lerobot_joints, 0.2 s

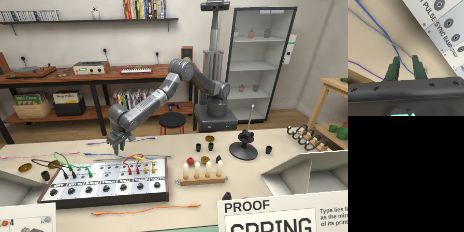R joints 47 68 39 -14 71 -97, 454 -608 80, -12 -18 -98, 81 -58 1, 26. Torso joints 455. Base. Camera 1175 -364 668, -87 4 -49, 6 100 -2
{"j1.pos": 46.8, "j2.pos": 68.0, "j3.pos": 38.8, "j4.pos": -14.1, "j5.pos": 71.5, "j6.pos": -97.1, "grip.pos": 24, "t1.pos": 455.0, "forward.pos": 0.0, "left.pos": 0.0, "turn_left.pos": 0.0}

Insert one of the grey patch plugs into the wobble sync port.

{"j1.pos": 47.0, "j2.pos": 68.1, "j3.pos": 44.0, "j4.pos": -27.3, "j5.pos": 60.5, "j6.pos": -101.6, "grip.pos": 24, "t1.pos": 455.0, "forward.pos": 0.0, "left.pos": -0.2, "turn_left.pos": 0.0}
